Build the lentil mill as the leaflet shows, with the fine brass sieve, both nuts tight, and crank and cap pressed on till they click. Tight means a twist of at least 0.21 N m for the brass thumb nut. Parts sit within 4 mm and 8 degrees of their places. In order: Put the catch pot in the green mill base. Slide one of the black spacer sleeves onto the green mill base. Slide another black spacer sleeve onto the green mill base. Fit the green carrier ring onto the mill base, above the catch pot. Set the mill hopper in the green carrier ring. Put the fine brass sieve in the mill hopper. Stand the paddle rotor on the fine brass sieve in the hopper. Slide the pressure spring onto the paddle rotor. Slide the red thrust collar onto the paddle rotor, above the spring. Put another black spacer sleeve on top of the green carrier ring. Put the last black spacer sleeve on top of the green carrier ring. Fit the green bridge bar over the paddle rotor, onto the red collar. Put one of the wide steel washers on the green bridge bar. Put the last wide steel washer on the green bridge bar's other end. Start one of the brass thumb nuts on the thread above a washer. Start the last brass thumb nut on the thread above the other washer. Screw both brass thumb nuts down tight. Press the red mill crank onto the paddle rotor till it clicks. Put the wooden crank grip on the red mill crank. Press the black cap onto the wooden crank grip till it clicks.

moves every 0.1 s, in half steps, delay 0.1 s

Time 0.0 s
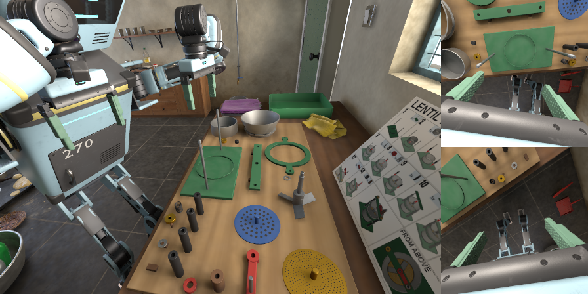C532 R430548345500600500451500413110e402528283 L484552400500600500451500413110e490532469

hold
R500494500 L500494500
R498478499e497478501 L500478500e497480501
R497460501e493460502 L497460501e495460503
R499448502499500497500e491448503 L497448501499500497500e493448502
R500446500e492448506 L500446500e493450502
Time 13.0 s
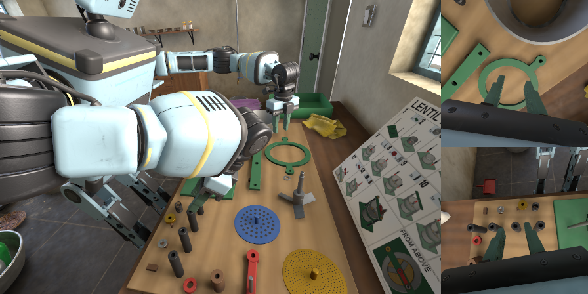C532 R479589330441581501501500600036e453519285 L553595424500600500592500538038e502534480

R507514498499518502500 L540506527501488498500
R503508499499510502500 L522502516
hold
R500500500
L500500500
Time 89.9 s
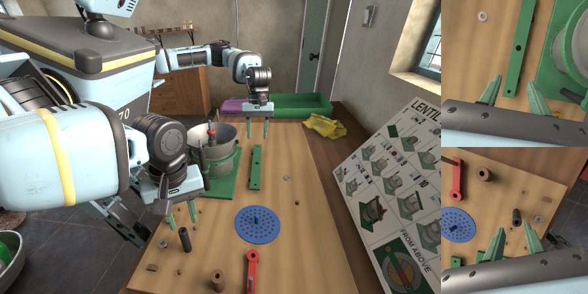C532 R474593318500600500406500467036e421517267 L529595411496597474402501519048e499528494

hold
hold
hold
R500512500
R501524498
R503536499
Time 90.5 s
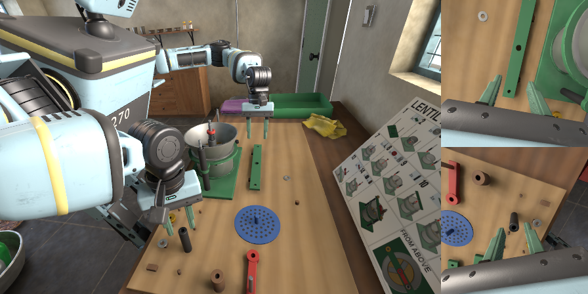C532 R473595317500600499406500467036e419519266 L529595411496597474402501519048e499528494

R502538501
R500532500
R501522498
R501512498
R500504500
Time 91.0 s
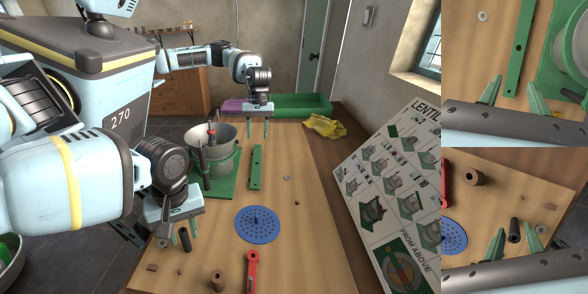C532 R473603316500600499406500467036e421522266 L529595411496597474402501519048e499528494

hold
R499500502502500501464
R500500500
hold
hold
R500498500
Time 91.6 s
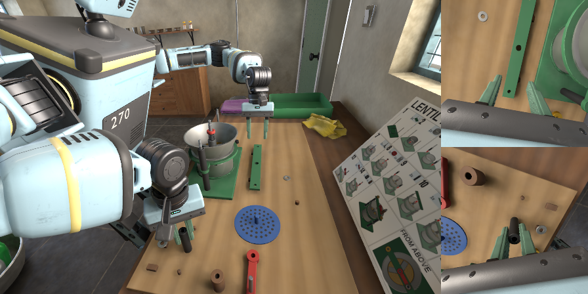C532 R473604316500600500406500467019e421522266 L529595411496597474402501519048e499528494

R500484500
R501470503
R503464509
R506462521
R516452537
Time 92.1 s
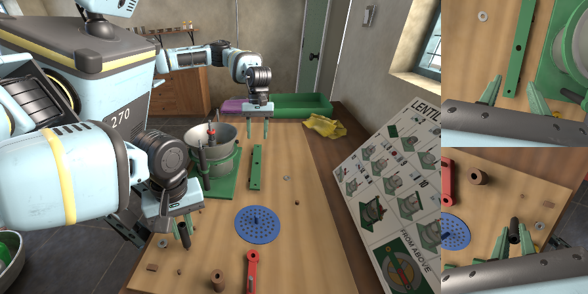C532 R474599317500600500406500467019e421521266 L529595411496597474402501519048e499528494

R521440553
R523434564
R524428569
R526426569
R528428570e555450545
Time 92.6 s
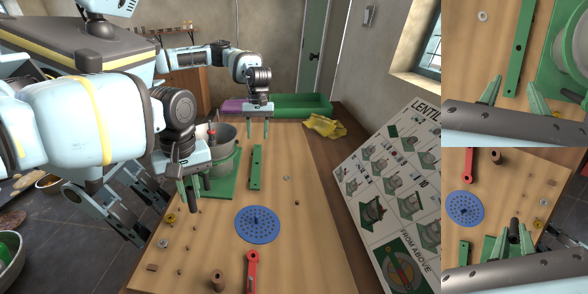C532 R479582331500600500406500467019e432513272 L529595411496597474402501519048e499528494

R527430567
R526428569500500500500
R525430571
R525432573
R522438581e544458565
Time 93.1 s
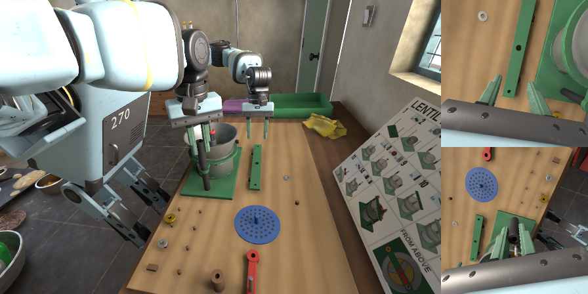C532 R485565348500600500406500467019e446500285 L529595411496597474402501519048e499528494

R518450588e544458573
R514462595e544466577
R510472600e543472581
R507484601e542480585
R505494601e538486586
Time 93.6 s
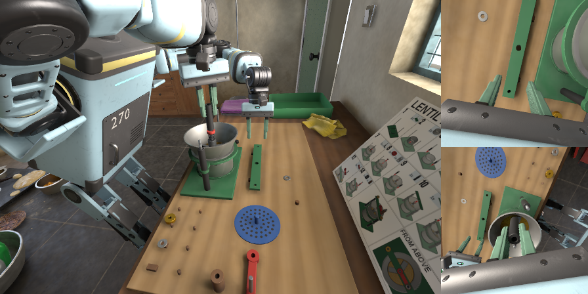C532 R491551374500600500406500467019e458490305 L529595411496597474402501519048e499528494

R502500604e534490589
R502500604
R502502606
R503506602
R504510594
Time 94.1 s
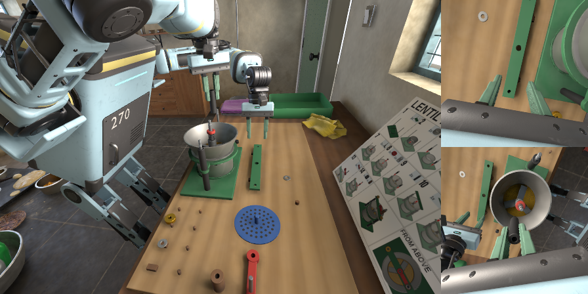C532 R492550401500600500406500467019e467488329 L529595411496597474402501519048e499528494

R506514580
R507514557
R505512535e501502536
R503508518e498498518
hold
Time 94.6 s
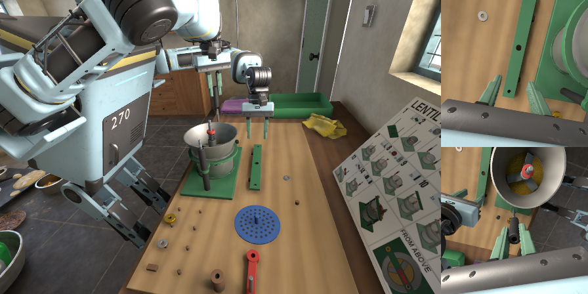C532 R493553420500600500406500467019e470491347 L529595411496597474402501519048e499528494

hold
hold
R501502498
R501506498501500498500
R500510500
R500510500
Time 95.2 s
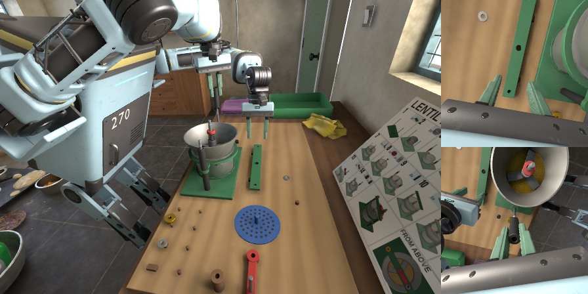C532 R493554421500600500406500467019e470491347 L529595411496597474402501519048e499528494

R500512500
R500512500
R500510500
hold
hold
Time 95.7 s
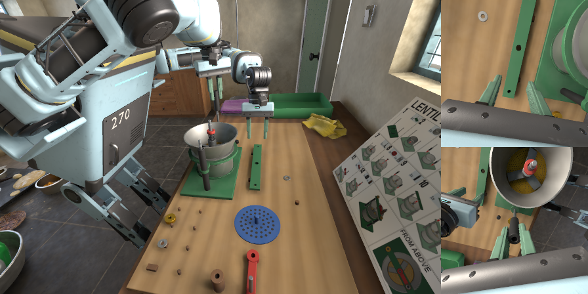C532 R493557421501600500406501467019e471492347 L529595411496597474402501519048e499528494

hold
R498520499
R498544499
R499568502
R499578502
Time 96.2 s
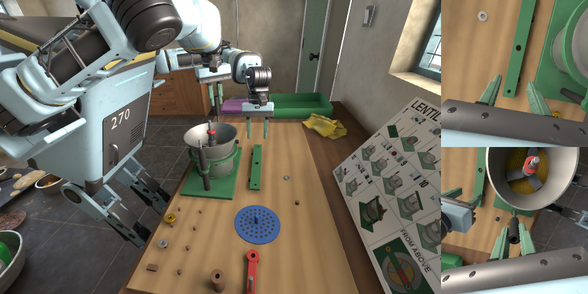C532 R493563421501600500406501467019e472494347 L529595411496597474402501519048e499528494

R499576502
R498562499
R498542499
R498528499502500501514
R497514501500500500512
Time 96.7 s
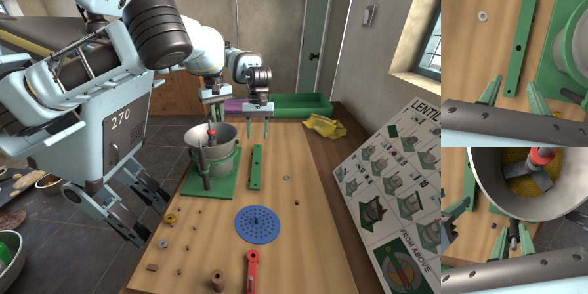C532 R493580421501600500406501467019e475503349 L529595411496597474402501519048e499528494

R500504500500500500500
hold
R503496499
R500482500
R501466496e493478496
